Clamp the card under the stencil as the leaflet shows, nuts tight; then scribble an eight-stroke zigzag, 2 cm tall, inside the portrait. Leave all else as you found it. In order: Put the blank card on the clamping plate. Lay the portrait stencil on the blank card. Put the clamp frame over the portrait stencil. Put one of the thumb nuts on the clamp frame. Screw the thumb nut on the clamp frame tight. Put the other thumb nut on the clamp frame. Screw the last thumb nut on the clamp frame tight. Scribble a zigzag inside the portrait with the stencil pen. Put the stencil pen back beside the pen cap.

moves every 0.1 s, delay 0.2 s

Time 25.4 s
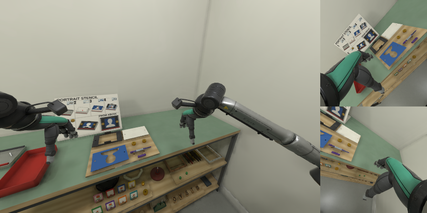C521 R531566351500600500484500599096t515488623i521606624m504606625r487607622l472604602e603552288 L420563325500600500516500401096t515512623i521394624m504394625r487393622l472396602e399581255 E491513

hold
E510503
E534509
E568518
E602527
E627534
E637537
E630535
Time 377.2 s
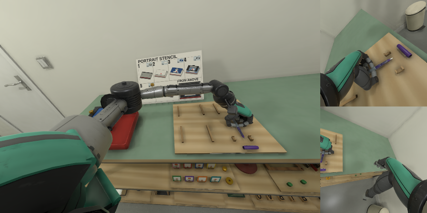C536 R607542275500600500564500577096t515488623i521606624m504606625r487607622l472604602e611540187 L570602331500600500401500511001t517466606i519443607m506456568r490460560l479460554e463545327 E541526

L500495499
L500493499
L500492500t501496499m500499499r499499499
L500492500
L500493500
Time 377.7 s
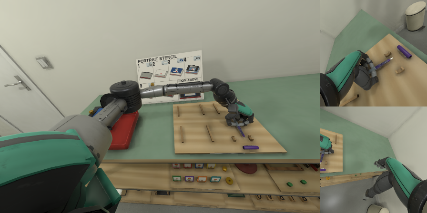C536 R607542275500600500564500577096t515488623i521606624m504606625r487607622l472604602e611540187 L570599331500600500401500511001t518465606i518443607m506456564r490459558l479459552e463544327 E541526

L499495500
L499497500
hold
hold
L500498499500498500500
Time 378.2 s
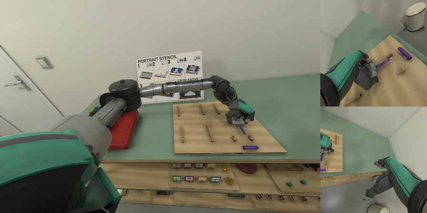C536 R607542275500600500564500577096t515488623i521606624m504606625r487607622l472604602e611540187 L570597331500600500401500511001t518465606i518443607m506455564r490459557l479459552e463543328 E541526

L500497498500495500500
L500497497499491501500
L500498495499487501500
L500498494499484501500
L499498494499483501500
L499498494499482501500e501491500
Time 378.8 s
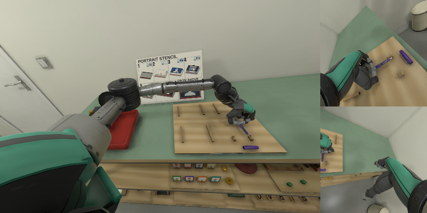C536 R607542275500600500564500577096t515488623i521606624m504606625r487607622l472604602e611540187 L570596329499600499400499497001t518465606i518443607m506455564r490459557l479459552e462541328 E541526

L499498494499482501500e503491500
L500499493499482502500
L500499493499482502500
L500499493499482501500
L499499494499482501500
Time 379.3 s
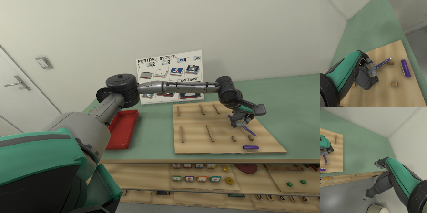C536 R607542275500600500564500577096t515488623i521606624m504606625r487607622l472604602e611540187 L570596326497600496407496463001t518465606i518443607m506455564r490459557l479459552e464538328 E541526

L499500494499482501500
L500500494499482502500
L500500493499482502500e513495497
L500499493499482502500
L500499492499482501500
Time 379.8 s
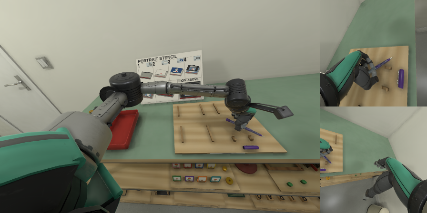C536 R607542275500600500564500577096t515488623i521606624m504606625r487607622l472604602e611539187 L570596323497600493424493436001t518465606i518443607m506455564r490459557l479459552e468537327 E541526

L500501492499482501500
L500500493499482502500
L500500493499482502500
L500500493499482502500
L500500493499482501500e515497495
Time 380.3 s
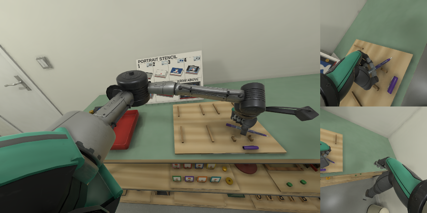C536 R607542276500600500564500577096t515488623i521606624m504606625r487607622l472604602e611540187 L570596320497600490445491417001t518465606i518443607m506455564r490459557l479459552e475536325 E541526

L500500493499482501500
L500500493499483502500
L500501493499484502500
L500502494499485501500
L500502495499487501500
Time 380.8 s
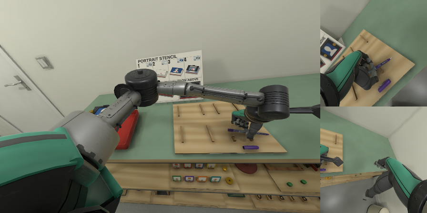C536 R607542275500600500564500577096t515488623i521606624m504606625r487607622l472604602e611539187 L570596316499599488473488404001t518465606i518443607m506455564r490459557l479459552e482536322 E541526

L500502496499490501500
L500501497499493501500
L500501498500496500500
L500500498500498500500
hold
